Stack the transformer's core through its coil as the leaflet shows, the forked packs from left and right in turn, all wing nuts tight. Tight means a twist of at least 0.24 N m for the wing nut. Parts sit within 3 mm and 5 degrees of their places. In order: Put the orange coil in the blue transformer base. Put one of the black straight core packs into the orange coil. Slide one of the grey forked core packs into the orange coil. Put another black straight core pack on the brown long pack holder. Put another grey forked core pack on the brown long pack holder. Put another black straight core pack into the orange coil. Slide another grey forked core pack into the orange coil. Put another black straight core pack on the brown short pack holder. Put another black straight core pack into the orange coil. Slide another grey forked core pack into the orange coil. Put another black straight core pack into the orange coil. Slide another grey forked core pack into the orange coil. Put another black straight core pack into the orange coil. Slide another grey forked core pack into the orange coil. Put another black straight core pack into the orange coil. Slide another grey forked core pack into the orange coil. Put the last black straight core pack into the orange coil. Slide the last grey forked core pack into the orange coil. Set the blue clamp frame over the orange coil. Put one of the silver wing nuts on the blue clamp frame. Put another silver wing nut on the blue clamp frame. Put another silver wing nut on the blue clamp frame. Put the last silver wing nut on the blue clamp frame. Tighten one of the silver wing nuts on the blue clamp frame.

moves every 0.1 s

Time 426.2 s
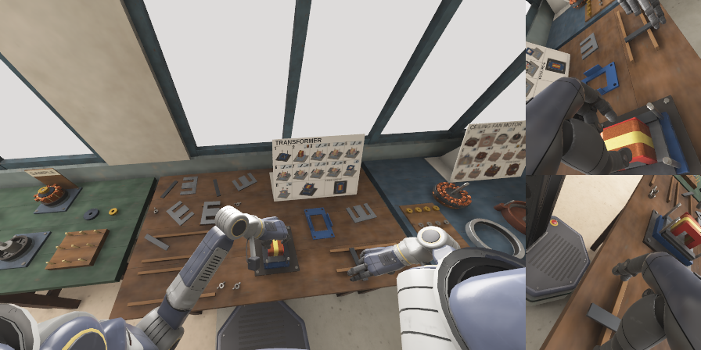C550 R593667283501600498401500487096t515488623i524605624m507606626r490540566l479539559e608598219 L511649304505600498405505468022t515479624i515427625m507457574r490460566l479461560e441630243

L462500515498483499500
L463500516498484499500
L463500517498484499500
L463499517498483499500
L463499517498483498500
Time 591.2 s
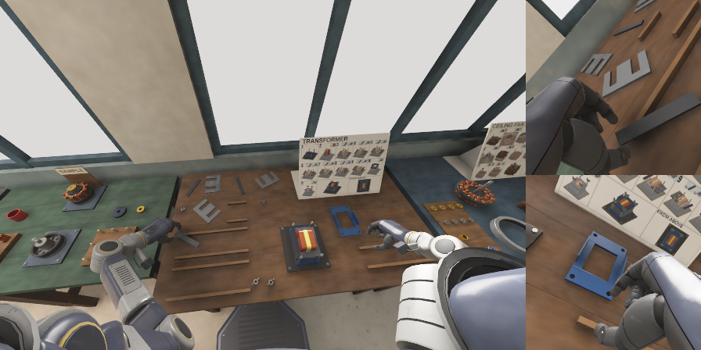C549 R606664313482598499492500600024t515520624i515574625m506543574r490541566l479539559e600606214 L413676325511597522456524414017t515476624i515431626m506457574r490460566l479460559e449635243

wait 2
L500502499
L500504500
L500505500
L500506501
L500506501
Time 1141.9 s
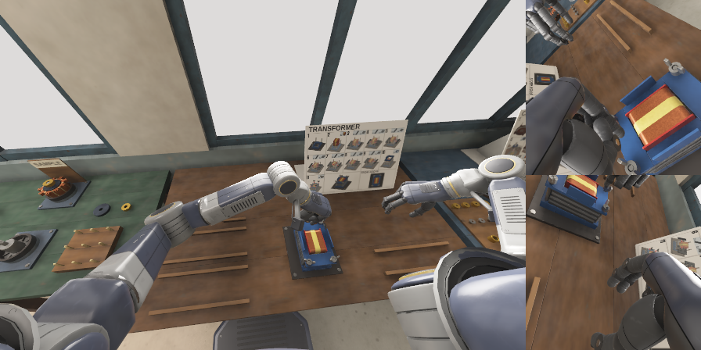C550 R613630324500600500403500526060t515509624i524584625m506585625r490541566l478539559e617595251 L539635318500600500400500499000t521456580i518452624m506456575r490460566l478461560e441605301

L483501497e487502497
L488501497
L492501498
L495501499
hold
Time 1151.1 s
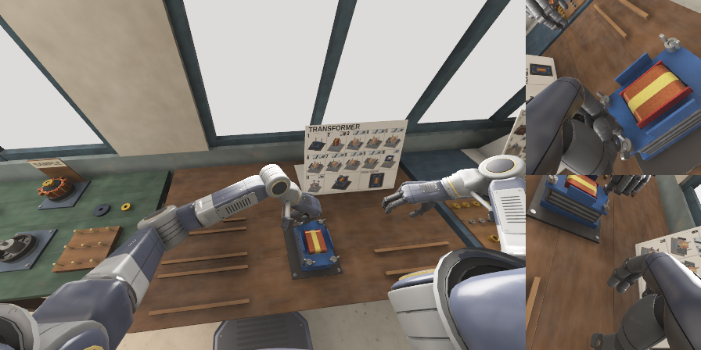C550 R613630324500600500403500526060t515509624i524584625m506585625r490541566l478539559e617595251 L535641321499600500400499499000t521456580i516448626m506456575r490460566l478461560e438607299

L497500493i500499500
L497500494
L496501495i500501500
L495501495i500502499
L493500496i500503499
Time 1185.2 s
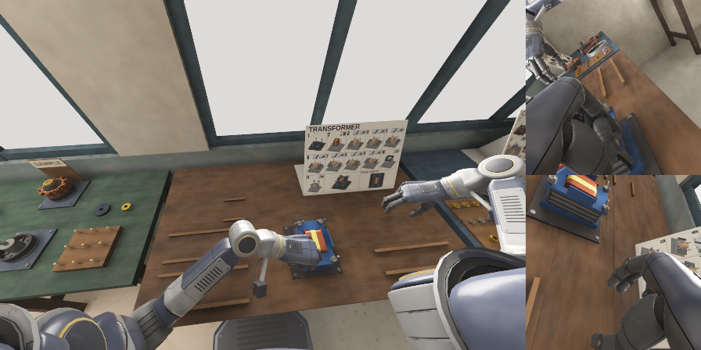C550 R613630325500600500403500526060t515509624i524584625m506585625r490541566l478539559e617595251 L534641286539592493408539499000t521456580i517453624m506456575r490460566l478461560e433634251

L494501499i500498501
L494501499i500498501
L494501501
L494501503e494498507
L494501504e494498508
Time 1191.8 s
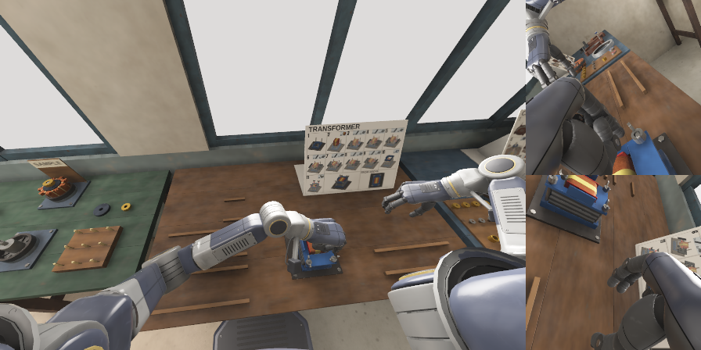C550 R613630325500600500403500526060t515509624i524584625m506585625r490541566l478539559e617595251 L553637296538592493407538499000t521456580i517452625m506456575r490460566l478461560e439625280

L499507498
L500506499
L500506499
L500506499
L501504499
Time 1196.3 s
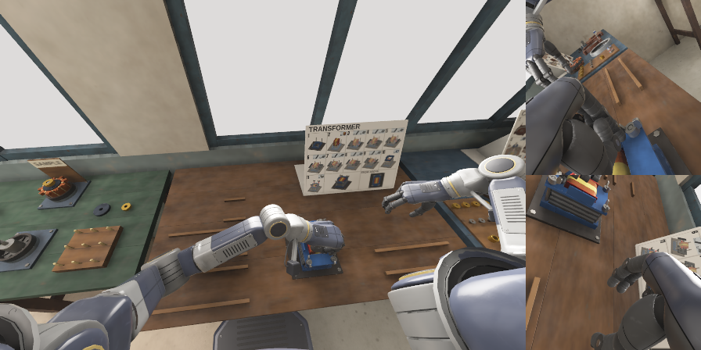C550 R613630325500600500403500526060t515509624i524584625m506585625r490541566l478539559e617595251 L553641296538592493407538500000t521456580i518458622m506456575r490460566l478461560e439626278

L506501498
L505501497i498492503
L505501496i498492502
L504501495i498493502
L503500493
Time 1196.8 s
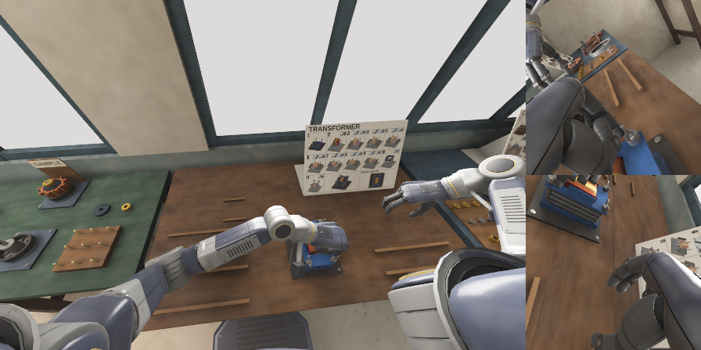C550 R613630324500600500403500526060t515509624i524584625m506585625r490541566l478539559e617595251 L556641295538592493407538499000t521456580i517451625m506456575r490460566l478461560e441625279

L502500492i499495502
L501501492i498494502
L500501493i499497501
L499501493
L498500493i500501500
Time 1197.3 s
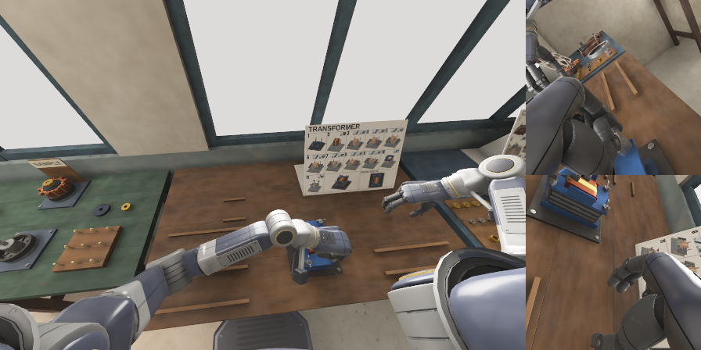C550 R613630324500600500403500526060t515509624i524584625m506585625r490541566l478539559e617595251 L556641292538592493407538500000t521456580i516444627m506456575r490460566l478461560e441626278

L497500494i500503499
L496501495i500504499
L496501495
L495501494i501504499
L495500494i501506498
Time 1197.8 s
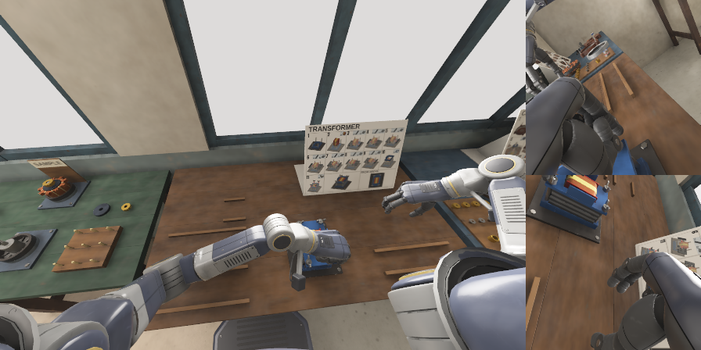C550 R613630325500600500403500526060t515509624i524584625m506585625r490541566l478539559e617595251 L554641289538592493407538500000t521456580i517449625m506456575r490460566l478461560e440627276

L495500496i501504499
L495501497
L494501497
L494501497
L494501498
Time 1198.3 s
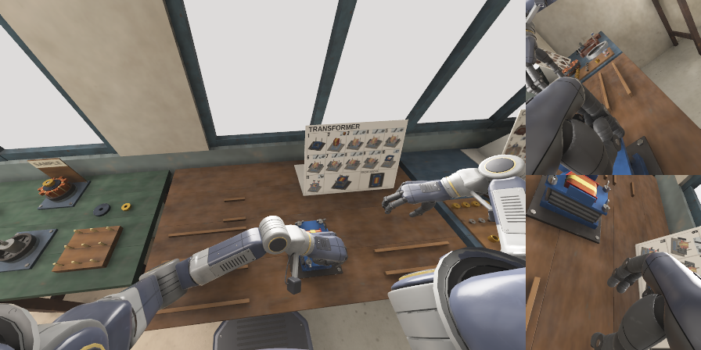C550 R613630325500600500403500526060t515509624i524584625m506585625r490541566l478539559e617595251 L552641288538592493407538500000t521456580i518452625m506456575r490460566l478461560e438629273

L494501500
L493501501
L494501501e496498502
L495501502
L496501504
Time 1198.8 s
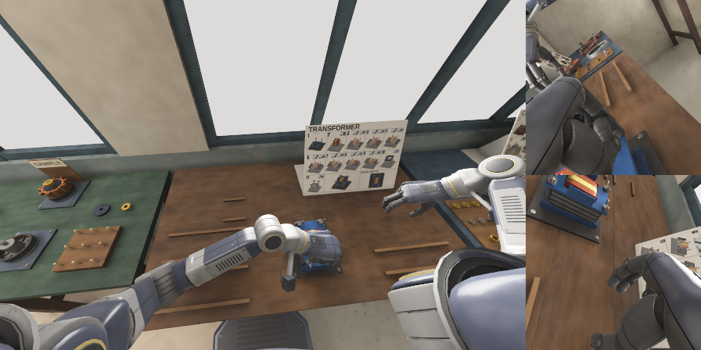C550 R613630325500600500403500526060t515509624i524584625m506585625r490541566l478539559e617595251 L549641289538592493407538500000t521456580i518452625m506456575r490460566l478461560e436629272

L496501504
L497501504
L499501504
L500501506
L499501506
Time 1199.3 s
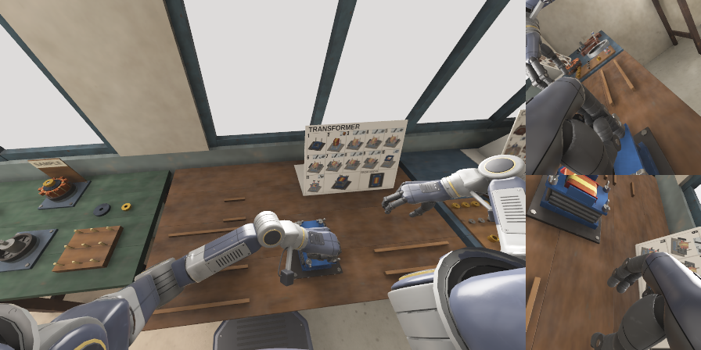C550 R613630325500600500403500526060t515509624i524584625m506585625r490541566l478539559e617595251 L549641292538592493407538500000t521456580i518453624m506456575r490460566l478461560e436628273

L500501506i499499500
L501501507
L502500507
L503500505i499498501
L503501504
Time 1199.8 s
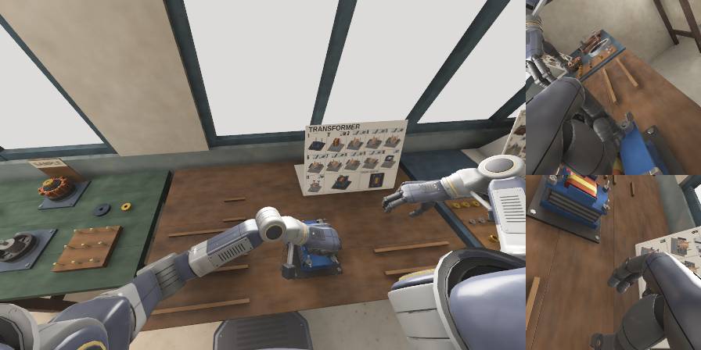C550 R613630325500600500403500526060t515509624i524584625m506585625r490541566l478539559e617595251 L550641295538592493407538500000t521456580i518455623m506456575r490460566l478461560e437627276

L504501503i499497501
L505501502i499494502
L505501501
L505501501i498493502
L504500500
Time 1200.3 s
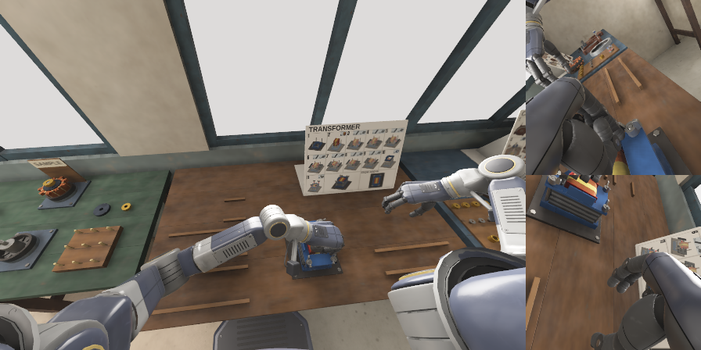C550 R613630325500600500403500526060t515509624i524584625m506585625r490541566l478539559e617595251 L553641296538592493407538500000t521456580i518455623m506456575r490460566l478461560e439626278

Li498492503
Li498492503
Li498492503
hold
L498501498500500497500i499497501
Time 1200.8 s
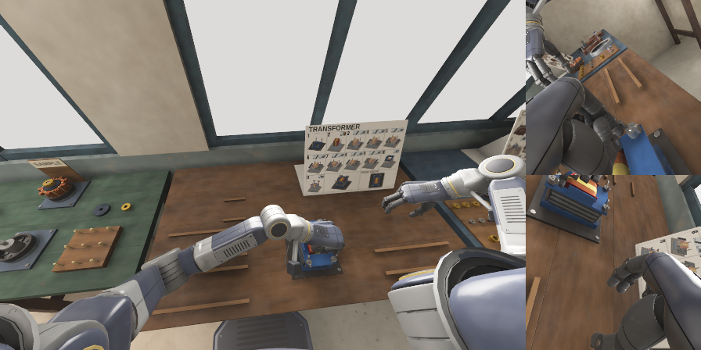C550 R613630325500600500403500526060t515509624i524584625m506585625r490541566l478539559e617595251 L553641296538592493408538500000t521456580i517449625m506456575r490460566l478461560e439625279

L497500498500500492500i499495501
L497500498501500489500
L497500498501500489500i499500500
L499500498500500492500
L502501498i500501500
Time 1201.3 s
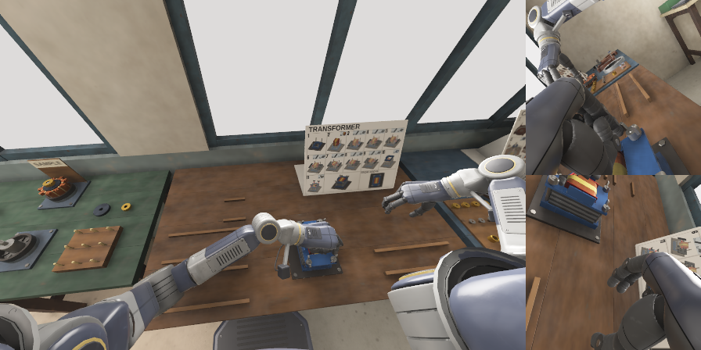C550 R613630325500600500403500526060t515509624i524584625m506585625r490541566l478539559e617595251 L553641296553585494415553500000t521456580i517450625m506456575r490460566l478461560e436630269

L504502497i500501500
L504502495i500501500
L503501494
L502501493
L501501492
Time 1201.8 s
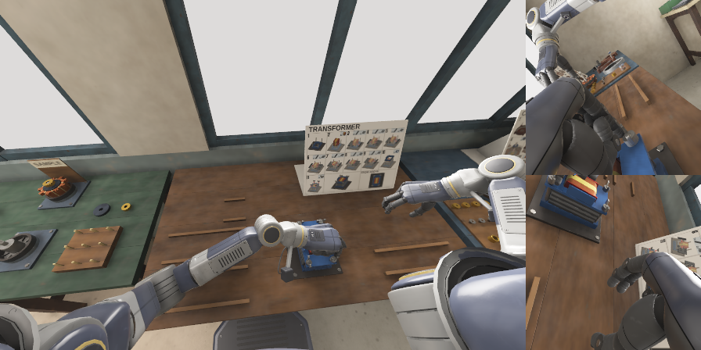C550 R613630324500600500403500526060t515509624i524584625m506585625r490541566l478539559e617595251 L555641294553585494415553499000t521456580i517452625m506456575r490460566l478461560e437630269

L500501491
L500501491
L499501491i500501500
L498501490
L497501490
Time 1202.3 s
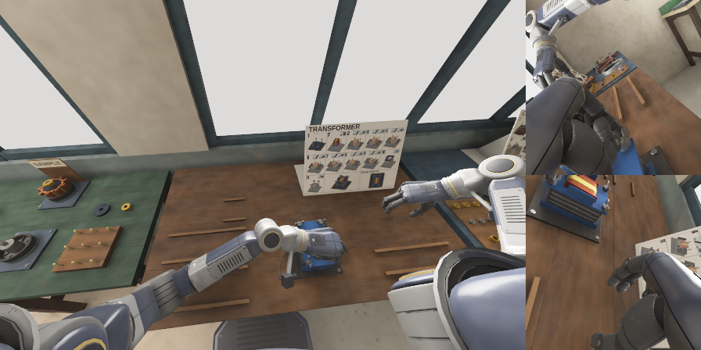C550 R613630324500600500403500526060t515509624i524584625m506585625r490541566l478539559e617595251 L554641291553585494415553499000t521456580i517450625m506456575r490460566l478461560e437631267

L497502491i500502499
L496502492i500503499
L495502492
L494502493
L493501496i500503499
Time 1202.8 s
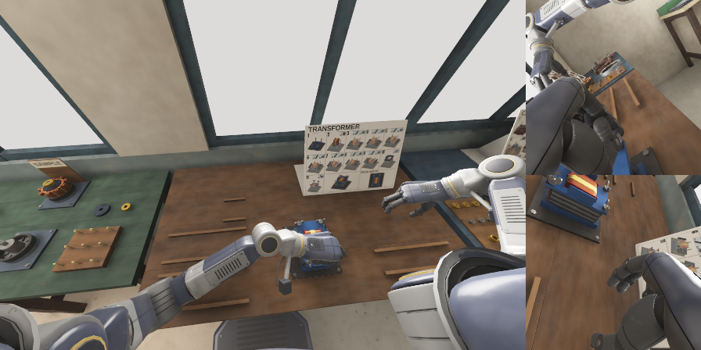C550 R613630325500600500403500526060t515509624i524584625m506585625r490541566l478539559e617595251 L553641288553585494415553500000t521456580i517451625m506456575r490460566l478461560e436632263

L493501497i500504499e496501497
L493501499
L493501501
L493501501
L493501501
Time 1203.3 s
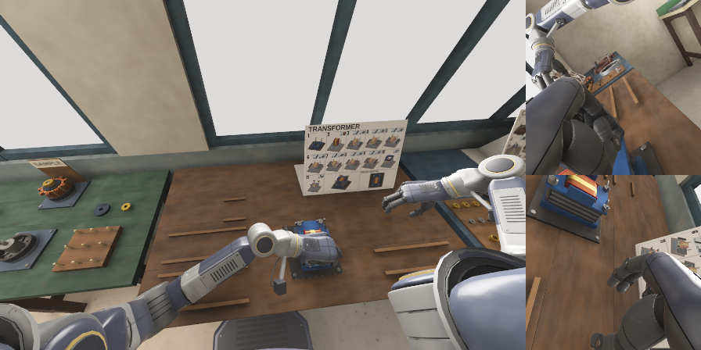C550 R613630325500600500403500526060t515509624i524584625m506585625r490541566l478539559e617595251 L550641288553585494415553500000t521456580i517452625m506456575r490460566l478461560e435633260

L494500503i500504499
L496500504
L496501505
L497501505
L498501506
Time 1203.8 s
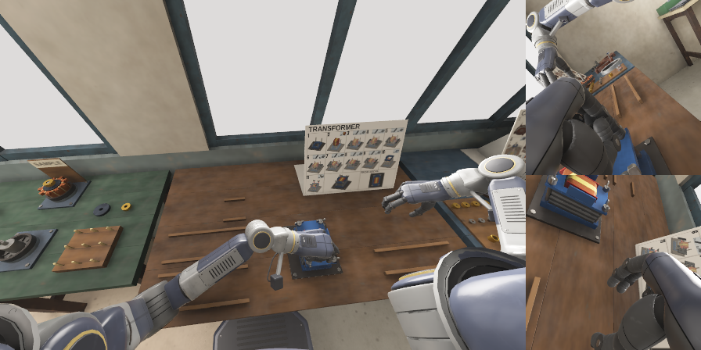C550 R613630325500600500403500526060t515509624i524584625m506585625r490541566l478539559e617595251 L548641291553585494415553500000t521456580i518455624m506456575r490460566l478461560e434633261

L499500506
L500500506
L501500505
L501500505
L502501505
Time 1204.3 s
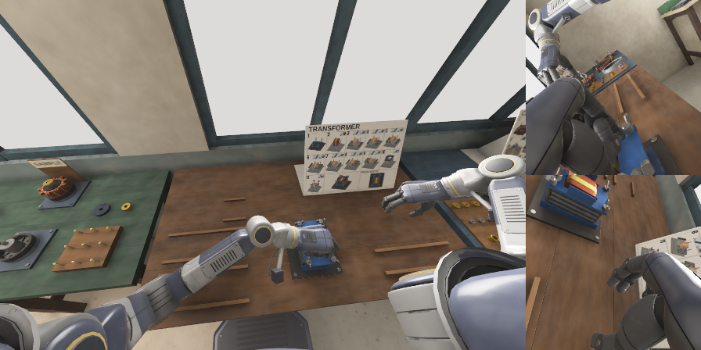C550 R613630325500600500403500526060t515509624i524584625m506585625r490541566l478539559e617595251 L549641294553585494415553500000t521456580i518456623m506456575r490460566l478461560e434632264

L503501504
L503500503
L504500502i499498501
L505501501
L505501500i499496501
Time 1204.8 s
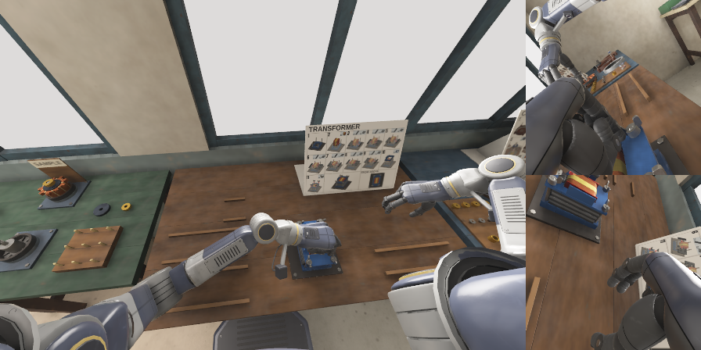C550 R613630325500600500403500526060t515509624i524584625m506585625r490541566l478539559e617595251 L552641296553585494415553500000t521456580i518458622m506456575r490460566l478461560e435630268

L504501500i499494502
Li498491503
Li498490504
hold
Li498492503
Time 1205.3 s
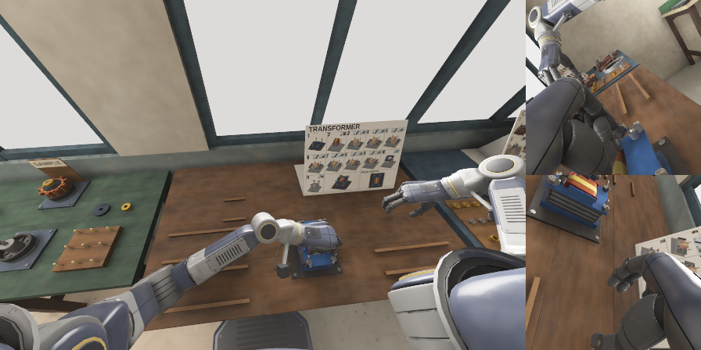C550 R613630325500600500403500526060t515509624i524584625m506585625r490541566l478539559e617595251 L552641296553585494415553500000t521456580i517452624m506456575r490460566l478461560e436630269

L501501498
L503501497i499496501
L505502496
L505502495500500499500
L503502495
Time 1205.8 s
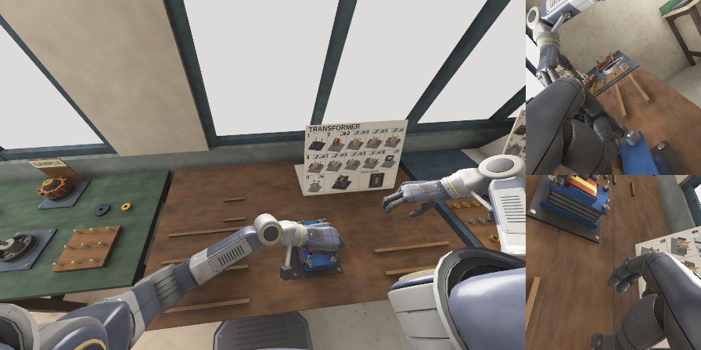C550 R613630325500600500403500526060t515509624i524584625m506585625r490541566l478539559e617595251 L554641295553584494415553499000t521456580i517452624m506456575r490460566l478461560e437630270

L502501494
L502501492
L502501491
L500501491
L499501491
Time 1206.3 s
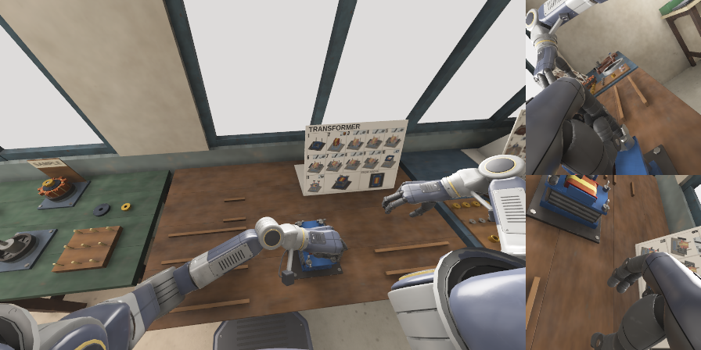C550 R613630324500600500403500526060t515509624i524584625m506585625r490541566l478539559e617595251 L555641293554584494416554499000t521456580i517451625m506456575r490460566l478461560e437630268

L499501490
L498501490
L496501491
L495502492i499500500
L495502492i500501500
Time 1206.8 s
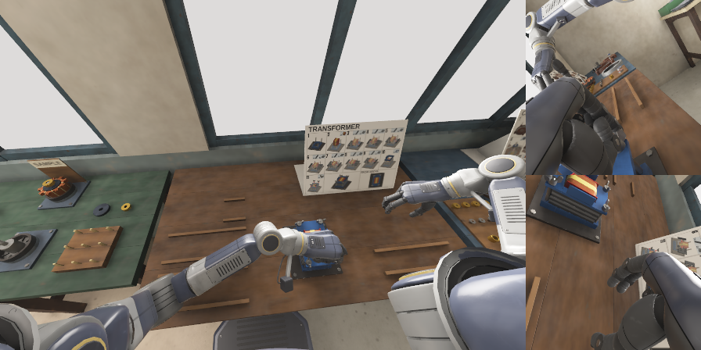C550 R613630324500600500403500526060t515509624i524584625m506585625r490541566l478539559e617595251 L554641289554584494416554499000t521456580i516447626m506456575r490460566l478461560e436632264

L494501493i500503499
L493501495i500503499
L493501497i501506498
L493501498i501507498
L494501499i501509497
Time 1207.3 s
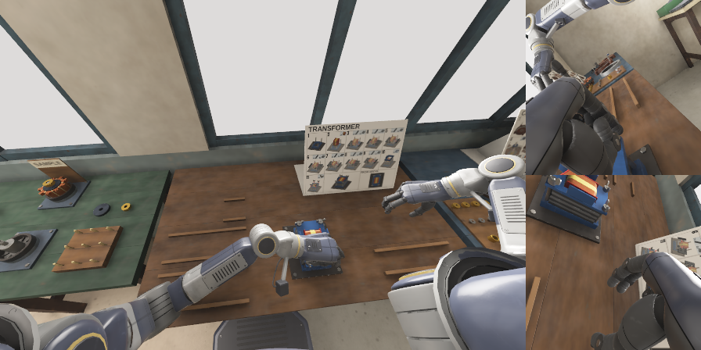C550 R613630325500600500403500526060t515509624i524584625m506585625r490541566l478539559e617595251 L551641288553584494416554500000t521456580i516448626m506456575r490460566l478461560e436633260

L494501501e497499502
L493501502i501504499
L494501504i501504499
L496501504
L496501505
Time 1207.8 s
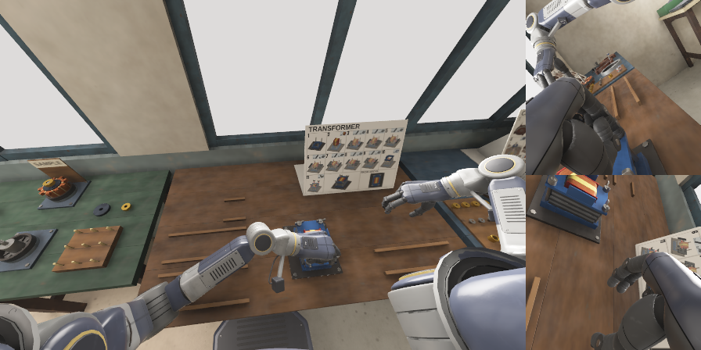C550 R613630325500600500403500526060t515509624i524584625m506585625r490541566l478539559e617595251 L549641290553584494416553500000t521456580i518453624m506456575r490460566l478461560e434633260

L496501505i500503499
L497500505
L498500506
L499500506i500501500
L500500506
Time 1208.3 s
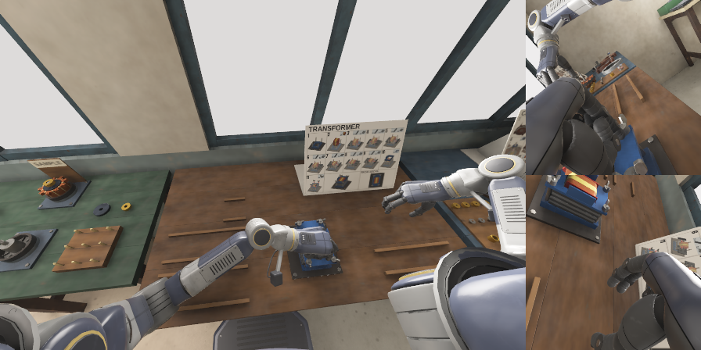C550 R613630325500600500403500526060t515509624i524584625m506585625r490541566l478539559e617595251 L549641293553584493415553500000t521456580i518455623m506456575r490460566l478461560e434632262

L501501505
L502501504
L503501504
L504501504
L504501503
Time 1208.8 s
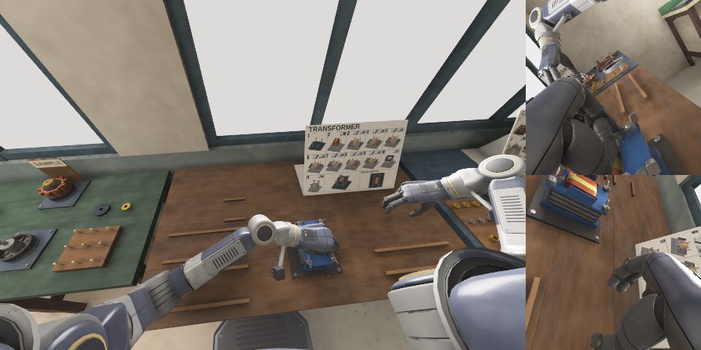C550 R613630325500600500403500526060t515509624i524584625m506585625r490541566l478539559e617595251 L550641295553584494415553500000t521456580i518456623m506456575r490460566l478461560e435631266

L504501501i499498501
L504500501i498495502
L505500501i499496501
L505501499i498494502
L505501497
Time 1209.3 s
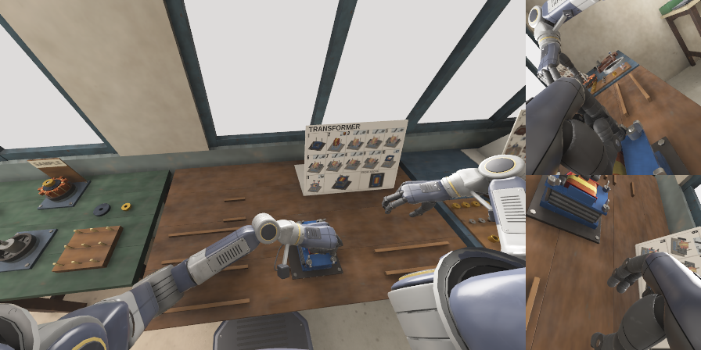C550 R613630325500600500403500526060t515509624i524584625m506585625r490541566l478539559e617595251 L553641296553584494415553499000t521457580i518456623m506456575r490460566l478461560e436630269

L505501496
L504501494i498495502
L503501493i498494502
L503501492i498493502
L502501491
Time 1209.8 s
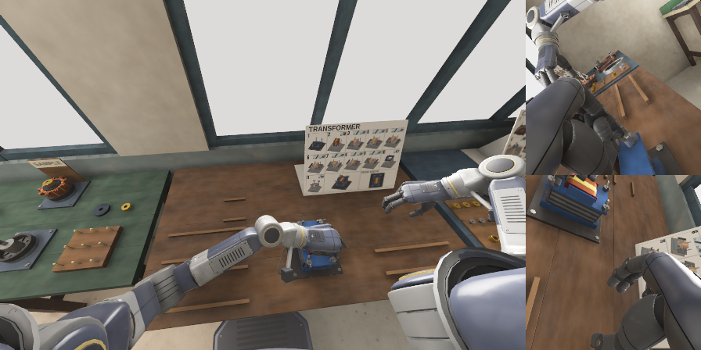C550 R613630324500600500403500526060t515509624i524584625m506585625r490541566l478539559e617595251 L555641294553584494415553499000t521456580i517452625m506456575r490460566l478461560e437630269

L501501491i498494502
L500501490i498495501
L499501489
L499501489
L498500489i499500500
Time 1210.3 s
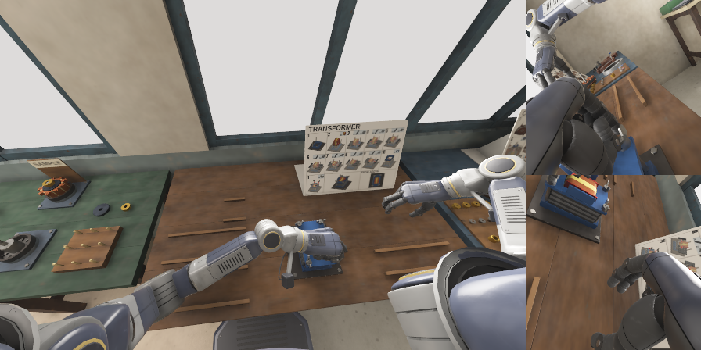C550 R613630324500600499403500526060t515509624i524584625m506585625r490541566l478539559e617595251 L555641291554584494416554499000t521456580i516446626m506456575r490460566l478461560e437631266

L497500489
L496501490i500504499
L495501490i501508498
L494501491
L493501491
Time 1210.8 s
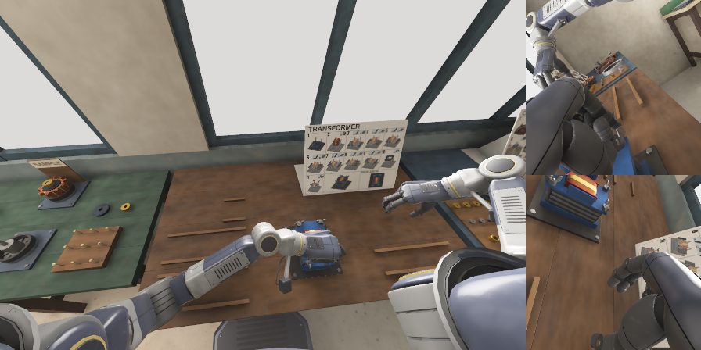C550 R613630324500600499403500526060t515509624i524584625m506585625r490541566l478539559e617595251 L553641289554584495416554499000t521456580i515442627m506456575r490460566l478461560e436632263

L499500499500500500500i501511497
Li502513496
Li502513496
Li502512496
Li502513496
hold
Li502513495
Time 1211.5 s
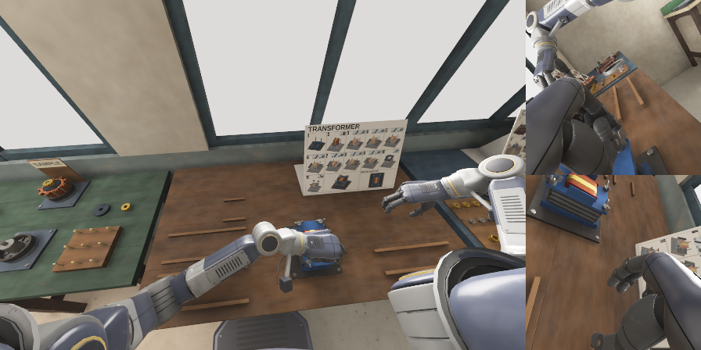C550 R613630325500600500403500526060t515509624i524584625m506585625r490541566l478539559e617595251 L553641290554584495416554498000t521456580i516447626m506456575r490460566l478461560e436632264

L500502497i502512496
L503502497i502512496
L503500498i502511496
L501498497i502512495
L499496497
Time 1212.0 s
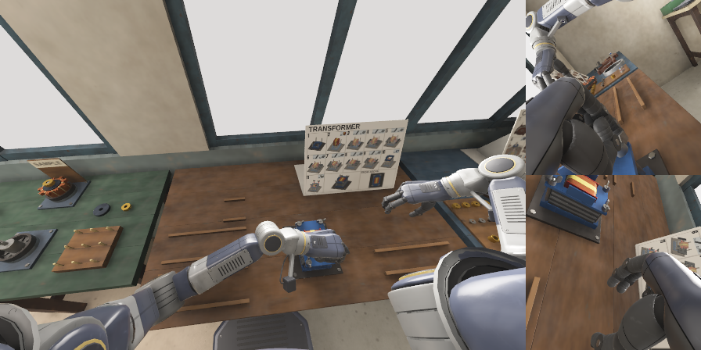C550 R613630325500600500403500526060t515509624i524584625m506585625r490541566l478539559e617595251 L556640290554584495416554498000t521456580i517453624m506456575r490460566l478461560e437631266

L497493497i502510496
L496491500i501508497
L496490504
L496493511
L496495516i499497501
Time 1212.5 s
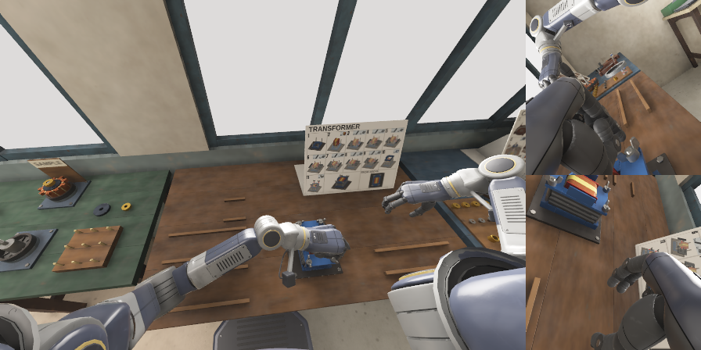C550 R613630325500600500403500526060t515509624i524584625m506585625r490541566l478539559e617595251 L555636293554584495416554499000t521457580i518458622m506456575r490460566l478461560e437630269

L496498521i499495502
L495499524500501500500i499495502
L493500526i500498501
L493501527i500498501
L493501528i500499500
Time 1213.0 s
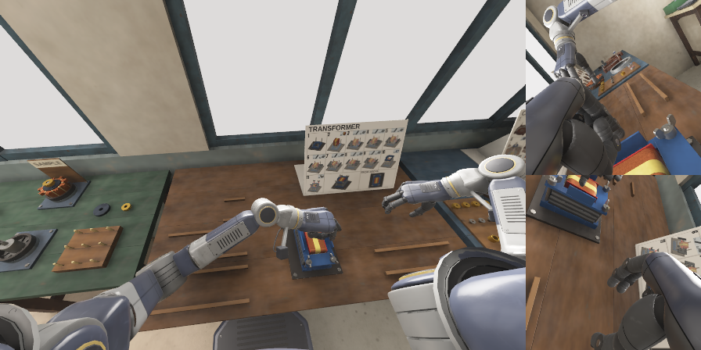C550 R613630325500600500403500526060t515509624i524584625m506585625r490541566l478539559e617595251 L552635307554584494416554499000t521456580i518453624m506456575r490460566l478461560e437626277

L493501527
L493502526
L494502527e501489517
L495502524500501500500i500498501
L496502520
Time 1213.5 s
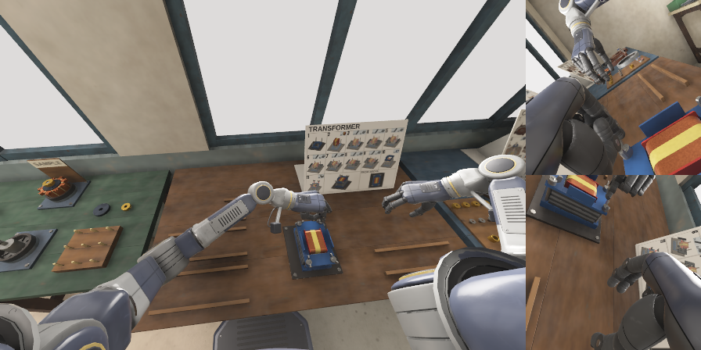C550 R613630325500600500403500526060t515509624i524584625m506585625r490541566l478539559e617595251 L549636322553584493416554500000t521456580i518454624m506456575r490460566l478461560e437621285

L497501515
L498500510i499499500
L498500505
hold
hold
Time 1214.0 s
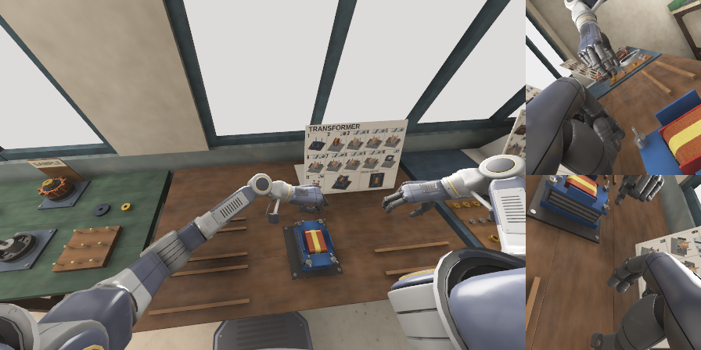C550 R613630324500600500403500526060t515509624i524584625m506585625r490541566l478539559e617595251 L548636327553584493416554500000t521456580i518454624m506456575r490460566l478461560e439619287

hold
L499502499
L500504499500500501500
L500505499
L500506499
L500507499
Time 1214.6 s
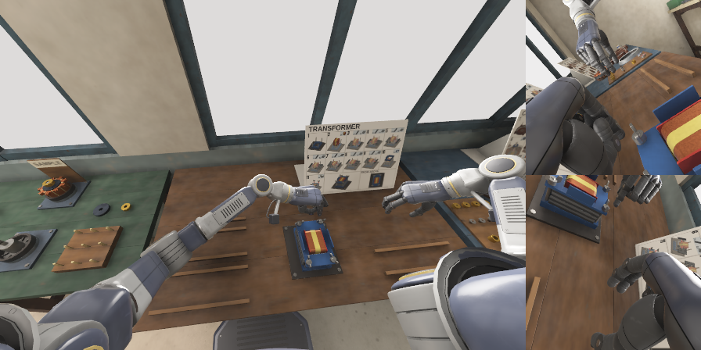C550 R613630324500600500403500526060t515509624i524584625m506585625r490541566l478539559e617595251 L548638327553585493415553500000t521456580i518454624m506456575r490460566l478461560e439620287

L500506499500499500500
L500506499
L500506499
L500506499
L502504498
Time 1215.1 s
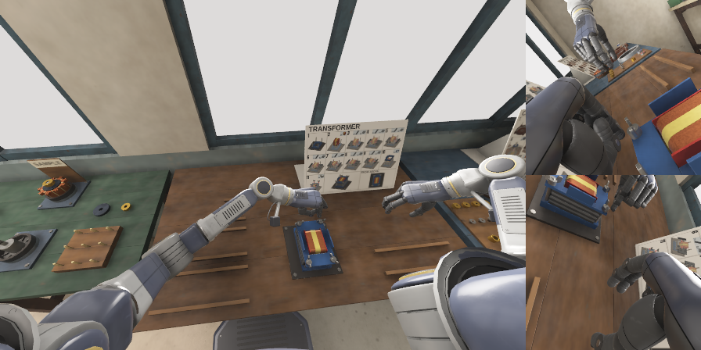C550 R613630324500600500403500526060t515509624i524584625m506585625r490541566l478539559e617595251 L549641327553585494415553499000t521456580i518454624m506456575r490460566l478461560e440620286

L503502497
L504501497
L503501496
L503500495
L502500493
